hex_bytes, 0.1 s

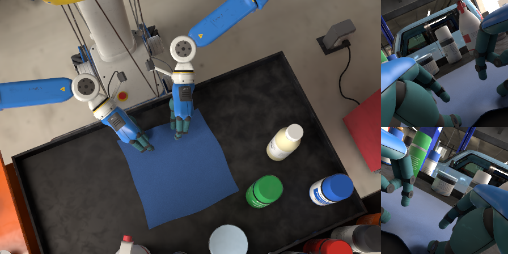R -110 1083 266, 50 84 -22, 41 -45 -79, 12, tips 15 28 124, 15 67 125, 6 43 75. L -34 1082 300, -20 84 -51, -28 45 85, 13, tips 15 -27 124, 15 -66 125, 6 -43 74. Base. Camera 2013, 1 96 28, 100 -1 0

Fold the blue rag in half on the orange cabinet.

82380180E800800800D93800800800800800800800800800823802811800800800DA8800800800800800800800800800800800800
